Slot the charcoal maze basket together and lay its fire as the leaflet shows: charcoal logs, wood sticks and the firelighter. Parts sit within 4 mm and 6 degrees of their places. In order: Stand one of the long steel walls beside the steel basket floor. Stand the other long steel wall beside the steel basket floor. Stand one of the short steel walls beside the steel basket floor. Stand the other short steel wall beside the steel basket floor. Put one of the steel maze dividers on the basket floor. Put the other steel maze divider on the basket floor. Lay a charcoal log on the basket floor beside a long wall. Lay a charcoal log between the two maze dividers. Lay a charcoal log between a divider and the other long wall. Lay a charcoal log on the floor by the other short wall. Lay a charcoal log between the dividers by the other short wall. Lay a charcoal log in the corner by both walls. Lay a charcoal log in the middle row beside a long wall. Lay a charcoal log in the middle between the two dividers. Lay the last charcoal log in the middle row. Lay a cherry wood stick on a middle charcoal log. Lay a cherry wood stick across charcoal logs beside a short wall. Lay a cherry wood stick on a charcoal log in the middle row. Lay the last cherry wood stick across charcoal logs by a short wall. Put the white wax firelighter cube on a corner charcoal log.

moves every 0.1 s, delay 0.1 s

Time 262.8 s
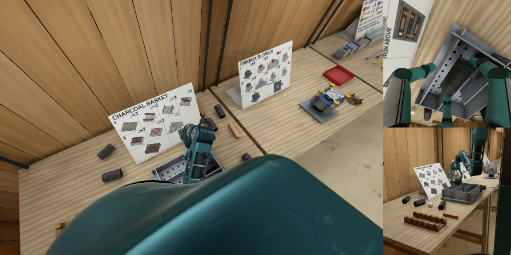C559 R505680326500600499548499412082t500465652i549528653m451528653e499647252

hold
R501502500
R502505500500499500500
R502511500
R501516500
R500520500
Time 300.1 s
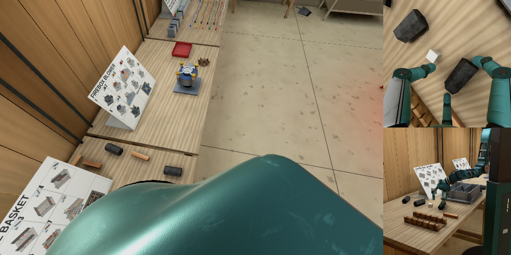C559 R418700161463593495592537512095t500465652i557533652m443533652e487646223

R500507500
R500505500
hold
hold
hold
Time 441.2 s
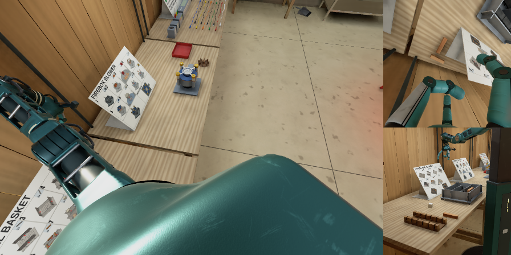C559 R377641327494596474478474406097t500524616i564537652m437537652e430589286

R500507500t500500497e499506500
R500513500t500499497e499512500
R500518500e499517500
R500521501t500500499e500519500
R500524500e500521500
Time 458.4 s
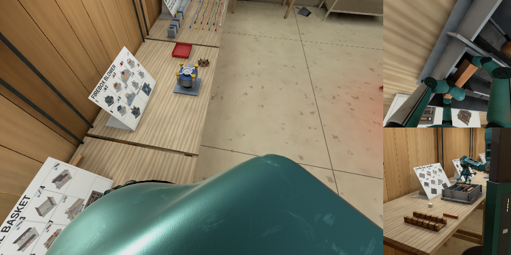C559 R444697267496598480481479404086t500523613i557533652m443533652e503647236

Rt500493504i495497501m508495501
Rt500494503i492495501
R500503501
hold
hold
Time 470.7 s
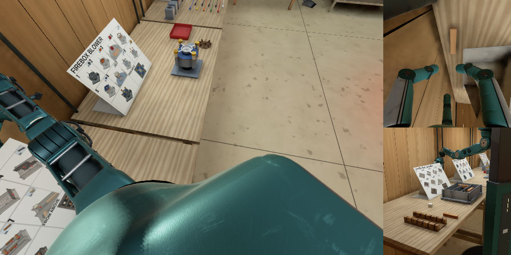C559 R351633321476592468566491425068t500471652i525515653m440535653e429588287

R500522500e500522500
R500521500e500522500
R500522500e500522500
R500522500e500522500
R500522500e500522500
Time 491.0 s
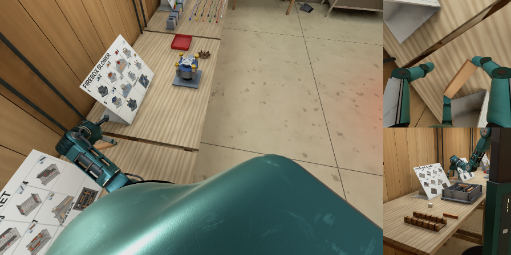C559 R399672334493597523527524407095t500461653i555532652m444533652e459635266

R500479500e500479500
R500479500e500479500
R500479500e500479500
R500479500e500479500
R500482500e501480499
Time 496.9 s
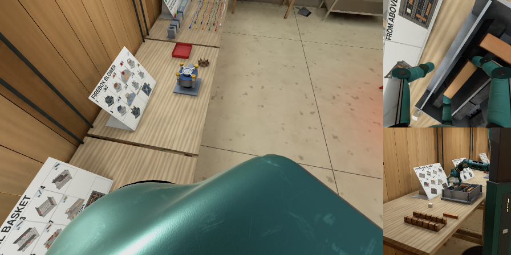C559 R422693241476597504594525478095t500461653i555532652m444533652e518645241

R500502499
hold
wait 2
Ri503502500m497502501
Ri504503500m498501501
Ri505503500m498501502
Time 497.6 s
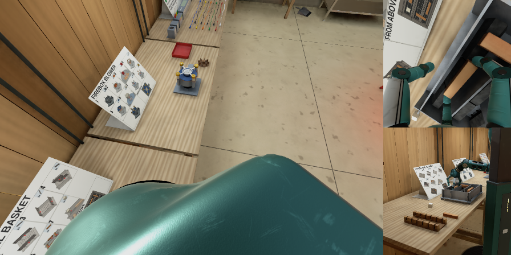C559 R422694241476597505595524478099t500461653i557533652m441534652e518645242

Ri503501500
Ri499500500m501500500
hold
hold
hold
hold
Ri503502501m497502500
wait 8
R500499500
R500497500
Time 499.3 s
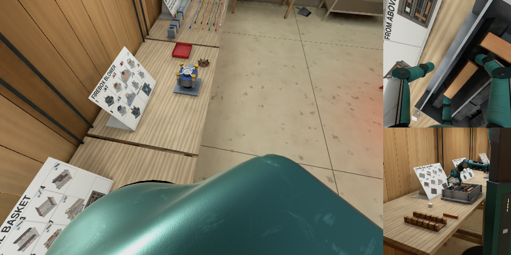C559 R422693241476597504594524478104t500461652i562536653m439535653e518645241

R500495500
R500493500
R500490500
R500486500
R500482500
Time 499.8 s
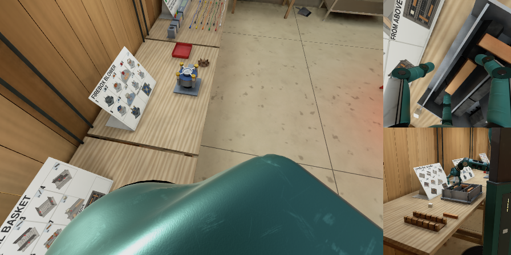C559 R422689241476597504594524478104t500461652i562536653m439535653e518645241

R500480500
R500484500
R500489500
R500494500
hold
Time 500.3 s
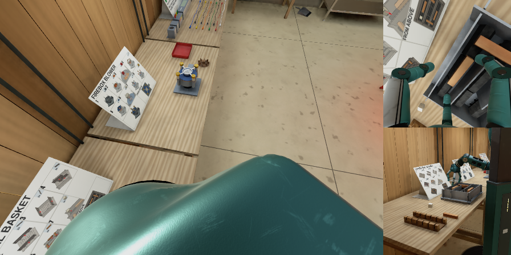C559 R422682241476597504594525478104t500461652i562536653m439535653e517645241

hold
hold
Rt500478500i487493501m514492501
Rt500476501i485491502m515491502
Rt500478499i485491501m515491501
Rt500490499i485491500m515491500
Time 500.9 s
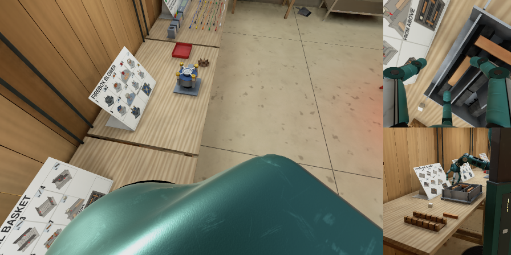C559 R422682241476597504594524478098t500439653i548528654m452527655e517645241

Ri485491499m515492499
Ri486492499m514492499
Ri488493498m512493498
Ri490494499m509495499
hold
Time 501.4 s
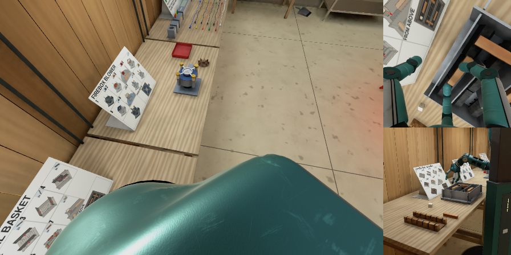C559 R422682241476597504594524478071t500435652i529517653m472516653e517645241

hold
hold
hold
R500500496
R500500491
R501499483499500499500
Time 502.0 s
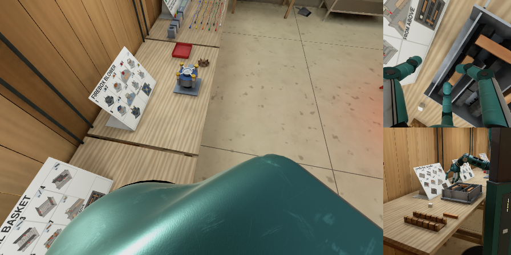C559 R422682239476597504594525478066t500435652i525514653m474515653e516645242

R501499474
R502499464499500498500
R502498457498500497500
R502498453498500497500
R502499451498500497500
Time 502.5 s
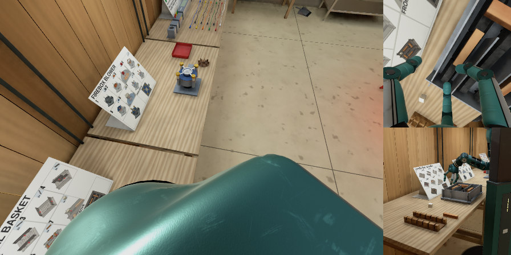C559 R423681220479598502595521477066t500435652i525514653m474515653e507647245

R503499450498500497500
R503497451498499497500
R503497451498499497500
R504499451497500497500
R505501451497500497500
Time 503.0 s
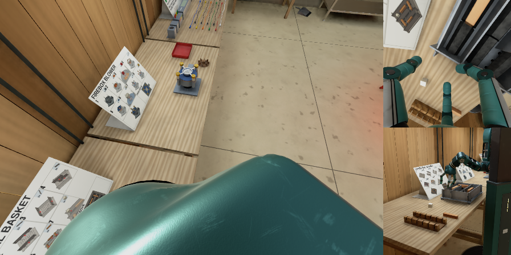C559 R425680194484599499596516477066t500435652i525514653m474515653e493648237

R507503452498499497500
R510506453498499497500
R512509453497499497500
R513510454497499497500
R514510455497500497500
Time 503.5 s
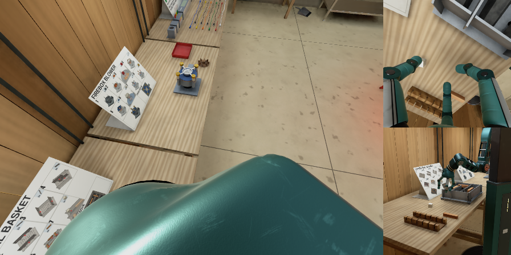C559 R430684169488599495597510478066t500435652i525514653m474515653e486646223

R515510455497500497500
R514510455497499497500
R513510454497499497500
R513511455497499498500
R513513459497499498500
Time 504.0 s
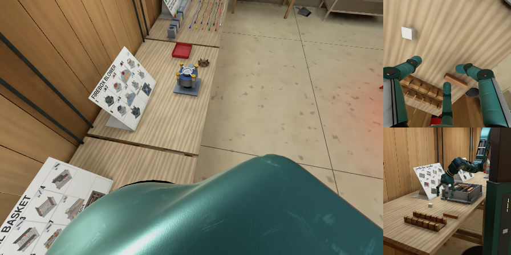C559 R437690145493599491598505478066t500435652i525514653m474515653e483641207

R511515464
R508516473498500498500
R506517481
R504517489
R502514494
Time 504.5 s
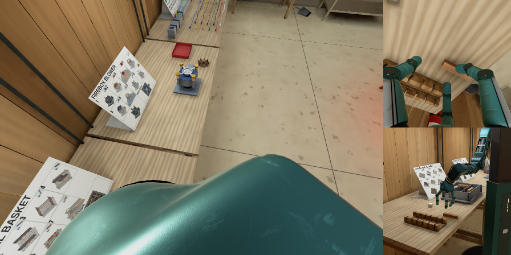C559 R441698132496599489598502479066t500435652i525514653m474515653e482635197

R501510498
R500506499
R500503499
hold
hold
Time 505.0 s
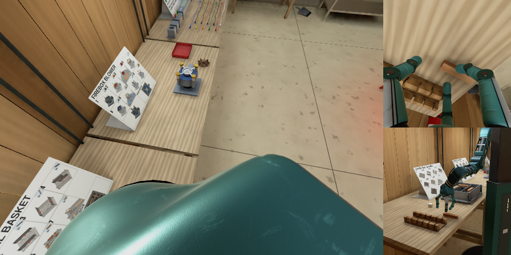C559 R441701131496599488598502479066t500435652i525514653m474515653e482635196

R500501499
R500503499
R499506497500499500500
R499508497
R499509497500499500500
R500510498
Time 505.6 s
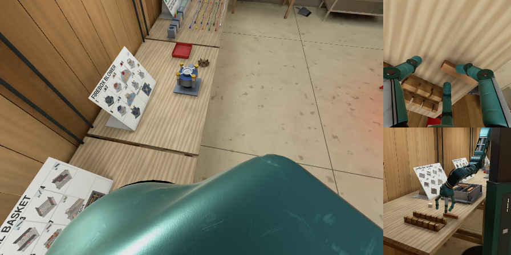C559 R441704130496599489598502480066t500435652i525514653m474515653e481633194

R500510499
R500510500
R500508501
R500506500
R500503500
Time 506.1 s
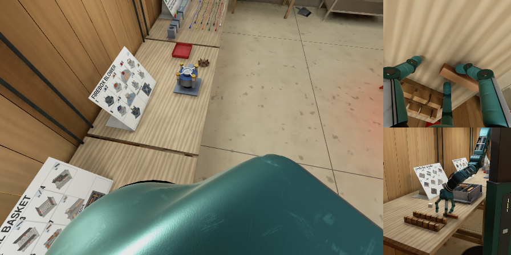C559 R441709129496599488598502480066t500435652i525514653m474515653e480632192

hold
hold
R500501500
R500503500
hold
R500501500
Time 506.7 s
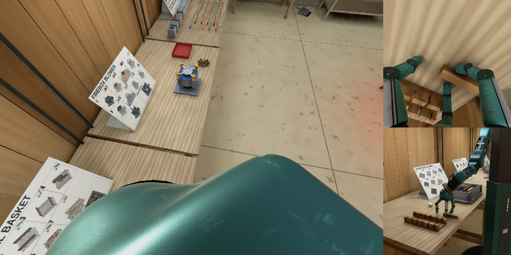C559 R441710129496599489598502480066t500435652i525514653m474515653e480632192

Ri501500500
hold
Rm508495500
Ri494496501m507496500
Rm508495500
Rm505497499
hold
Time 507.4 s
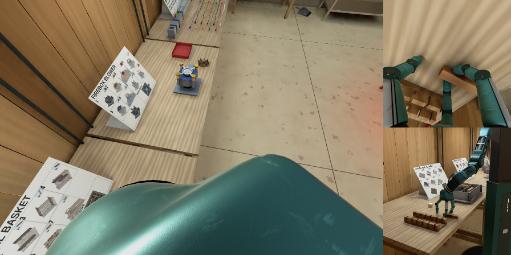C559 R441710129496599489598502480056t500435652i520512653m482510653e480632192

Rm503498499
Rm504497499
Rm506497499
Rm506496499
Rm506496498
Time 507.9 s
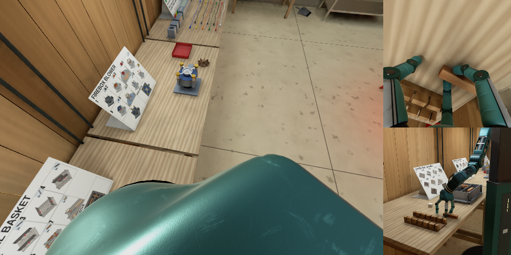C559 R441710129496599489598502480054t500435652i520512654m485509653e480632192

hold
Rm505497497
Rm505497496
Rm503498497
R500500501m502499497
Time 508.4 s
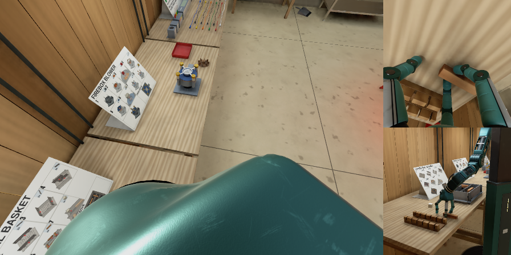C559 R441710129496599489598502480054t500435652i521512654m486508652e480632192

R500498501m501500498
R500496500
R500493500m499501502
R501491501m501500502
R501490502m503498501
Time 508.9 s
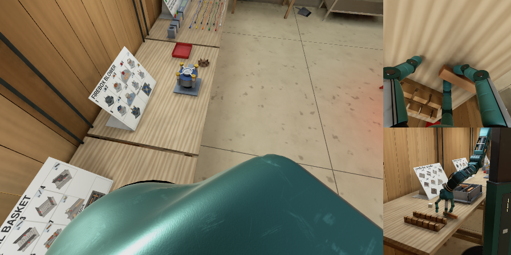C559 R441708130496599489598502480055t500435652i521512654m484509652e481633193

R501490501i497498500m503498501
R500492501i496498500m503498501
Rm503498500
hold
hold
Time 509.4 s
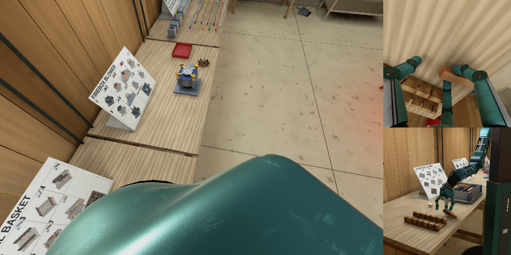C559 R441705130496599488598502480054t500435652i520512655m485509655e481634195

hold
R500502500
R500504500
R500507500
R500509500
R500510500
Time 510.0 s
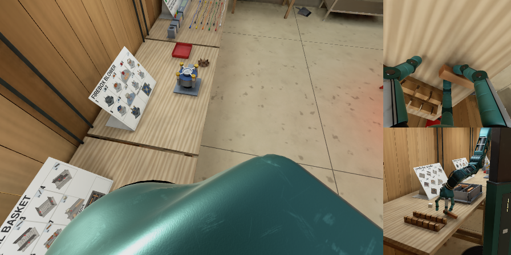C559 R441707130496599489598502480054t500435652i520512655m485509655e481633194

R500508500
R500505499
R500503500
R500502500
hold
